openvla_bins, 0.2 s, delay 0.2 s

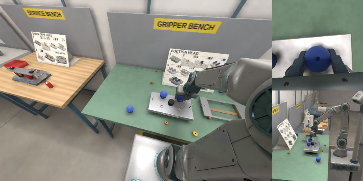R 297 48 605, 7 43 90, 97 19 -17, 47. Base. Head 14 49. Camera 589, 0 -66 -75

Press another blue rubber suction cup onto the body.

128 128 128 128 128 128 153 128 128 128 128 128
